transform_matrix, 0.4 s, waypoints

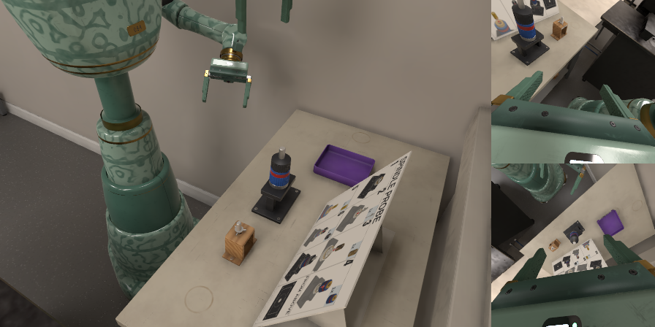R 449 88 470, 1 0 -100, 43 90 0, 110. L 310 130 201, 30 -75 -59, -90 -43 10, 110. Base. Camera 806 -625 755, -36 65 -67, 87 50 1
right matrix: -0.903 0.430 0.007 0.449 0.430 0.903 -0.001 0.088 -0.007 0.002 -1.000 0.470; gripper: 0.110
left matrix: 0.326 -0.897 0.297 0.310 -0.498 -0.430 -0.753 0.130 0.803 0.097 -0.587 0.201; gripper: 0.110
base: 0.000 0.000 0.000

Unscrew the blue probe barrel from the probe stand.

right matrix: -0.904 0.428 0.006 0.449 0.428 0.904 0.009 0.089 -0.002 0.010 -1.000 0.470
left matrix: 0.326 -0.897 0.297 0.310 -0.499 -0.430 -0.753 0.130 0.803 0.097 -0.588 0.201
base: 0.055 -0.071 0.072
